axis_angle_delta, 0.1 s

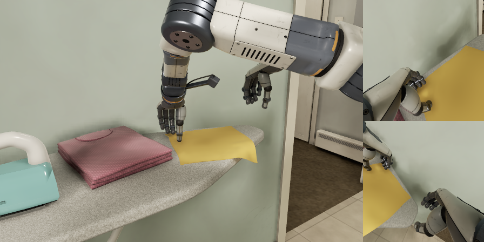R 439 32 970, 1 0 -100, 100 3 1, 45, tips 15 17 125, 21 77 126, 4 77 125, -12 78 122, -28 80 109. L 529 258 895, 2 0 -100, -93 36 -2, 44, tips 15 -18 124, 21 -77 125, 4 -77 125, -12 -77 122, -27 -80 109. Camera -158 628 1196, 83 -46 -32, -50 -86 -5

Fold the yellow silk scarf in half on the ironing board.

right position: 0.0 0.0 0.0; gripper: 4.5; thumb: 0.0 0.0 0.0; index: 0.0 0.0 0.0; middle: 0.0 0.0 0.0; ring: 0.0 0.0 0.0; little: 0.0 0.1 0.0
left position: 0.0 0.1 -0.2; rotation: -0.11 -0.91 -0.39 0.2; gripper: 4.2; thumb: -0.2 -0.1 0.0; index: 0.0 0.0 0.0; ring: 0.0 0.0 0.0; little: 0.0 0.0 0.0
